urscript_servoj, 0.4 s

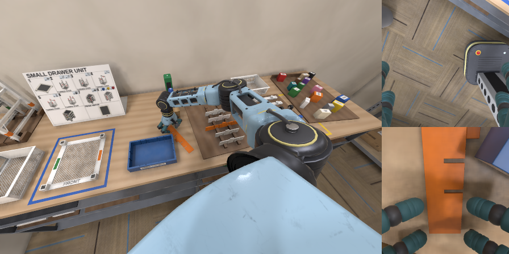R joints 68 42 -92 74 79 -70 -54, 526 -261 784, -1 0 -100, 3 100 0, 36, tips 19 -26 110, 19 26 111, -19 26 110, -19 -26 111. L joints 3 103 18 106 -71 106 -70, 377 426 1142, 0 0 -100, 0 -100 0, 112, tips 19 66 131, 19 -66 131, -19 -66 131, -19 66 131. Torso joints 710. Base. Head -41 53. Camera 109 -48 1402, 45 -40 -80, -66 -75 0
servoj([1.1902, 0.7300, -1.6030, 1.2846, 1.3783, -1.2264, -0.9507]) # right
rq_move(173) # right
set_thumb([0.019, -0.026, 0.110]) # right
set_index([0.019, 0.026, 0.111]) # right
set_middle([-0.019, 0.026, 0.110]) # right
set_ring([-0.019, -0.026, 0.111]) # right
servoj([0.0492, 1.8042, 0.3154, 1.8438, -1.2350, 1.8466, -1.2195]) # left
rq_move(0) # left
set_thumb([0.019, 0.066, 0.131]) # left
set_index([0.019, -0.066, 0.131]) # left
set_middle([-0.019, -0.066, 0.131]) # left
set_ring([-0.019, 0.066, 0.131]) # left
set_torso([0.710])
set_base([0.000, 0.000, 0.0000])
set_head([-0.7242, 0.9210])

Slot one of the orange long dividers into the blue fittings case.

servoj([1.1687, 0.7247, -1.6072, 1.2739, 1.3617, -1.1940, -0.9485]) # right
set_base([0.000, 0.000, 0.0001])
set_head([-0.7214, 0.9202])
